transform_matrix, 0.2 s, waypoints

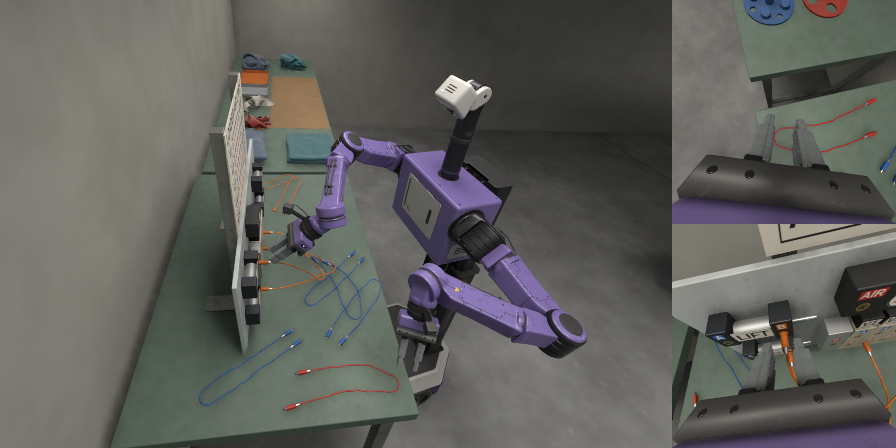R 646 72 242, 73 -15 -67, -20 -98 0, 28. L 395 448 163, 30 44 -85, 82 -57 0, 28. Base. Camera 771 780 954, -31 -71 -64, -94 33 8
right matrix: 0.654 -0.202 0.729 0.646 -0.135 -0.979 -0.150 0.072 0.744 0.000 -0.668 0.242; gripper: 0.028
left matrix: 0.483 0.822 0.301 0.395 0.696 -0.569 0.437 0.448 0.530 -0.002 -0.848 0.163; gripper: 0.028
base: 0.000 0.000 0.000

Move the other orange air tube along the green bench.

right matrix: 0.654 -0.190 0.733 0.609 -0.127 -0.982 -0.140 0.021 0.746 -0.002 -0.666 0.248
left matrix: 0.483 0.822 0.301 0.395 0.696 -0.569 0.437 0.448 0.531 -0.002 -0.847 0.164
base: 0.000 0.000 0.001
